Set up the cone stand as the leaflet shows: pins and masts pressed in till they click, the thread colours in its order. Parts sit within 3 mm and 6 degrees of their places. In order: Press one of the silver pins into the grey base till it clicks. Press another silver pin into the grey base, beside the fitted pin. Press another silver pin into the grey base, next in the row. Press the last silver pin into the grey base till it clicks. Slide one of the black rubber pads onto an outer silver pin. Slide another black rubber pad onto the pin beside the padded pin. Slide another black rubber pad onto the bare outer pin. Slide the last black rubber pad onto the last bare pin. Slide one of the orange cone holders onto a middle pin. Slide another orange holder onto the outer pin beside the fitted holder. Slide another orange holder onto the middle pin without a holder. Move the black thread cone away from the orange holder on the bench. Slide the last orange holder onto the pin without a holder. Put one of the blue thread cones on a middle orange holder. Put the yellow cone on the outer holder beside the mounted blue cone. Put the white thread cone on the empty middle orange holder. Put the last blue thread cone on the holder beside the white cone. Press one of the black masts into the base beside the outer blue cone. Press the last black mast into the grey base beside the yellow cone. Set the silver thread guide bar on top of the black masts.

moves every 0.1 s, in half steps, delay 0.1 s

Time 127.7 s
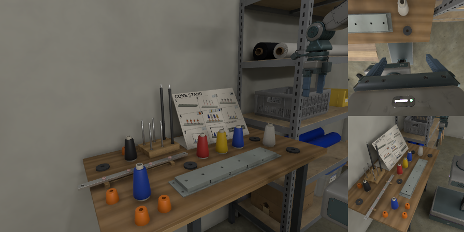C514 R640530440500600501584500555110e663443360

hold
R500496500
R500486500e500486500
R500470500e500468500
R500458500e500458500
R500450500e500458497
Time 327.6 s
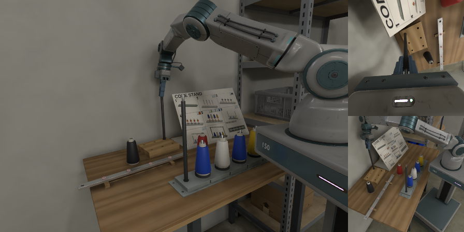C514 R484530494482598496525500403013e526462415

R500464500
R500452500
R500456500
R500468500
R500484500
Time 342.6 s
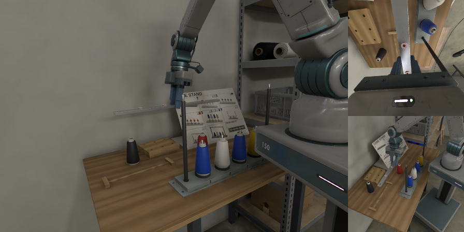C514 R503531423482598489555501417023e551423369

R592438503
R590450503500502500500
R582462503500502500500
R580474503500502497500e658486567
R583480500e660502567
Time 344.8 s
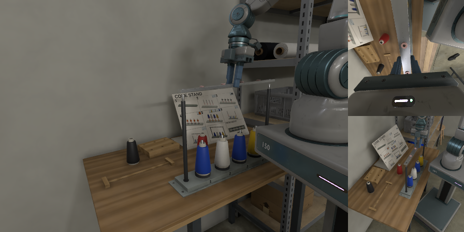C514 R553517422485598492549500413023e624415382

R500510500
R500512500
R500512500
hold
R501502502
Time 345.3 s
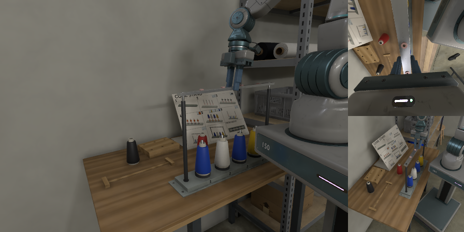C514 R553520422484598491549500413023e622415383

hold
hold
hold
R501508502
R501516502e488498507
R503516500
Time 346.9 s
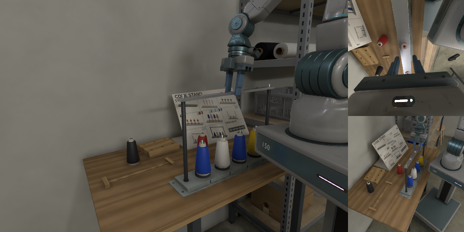C514 R553524422485598491549500413035e618414384

R509456496
R520434483
R530424467
R543426448e608544467
R542442443e596546468
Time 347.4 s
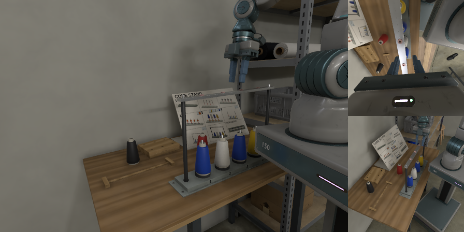C514 R557510419484598491549500413035e634418379

R535462454e568536474
R521482472
R508494487
hold
hold
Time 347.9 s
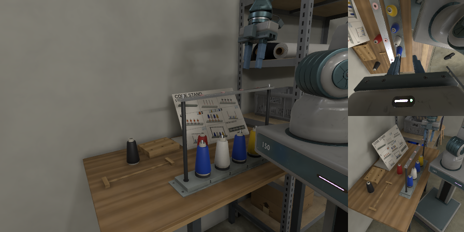C514 R565501409485598492549500413035e650426373

hold
hold
hold
hold
hold
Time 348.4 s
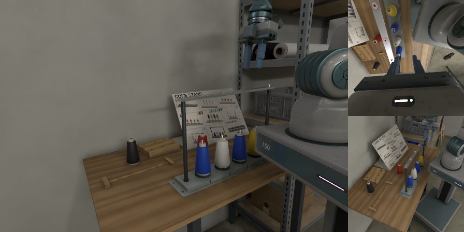C514 R565501408485598491549500413035e650426373

hold
hold
hold
hold
hold
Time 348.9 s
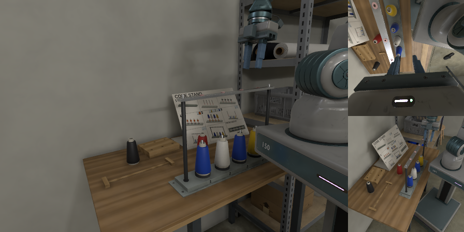C514 R565501408485598491549500413035e650426373

done
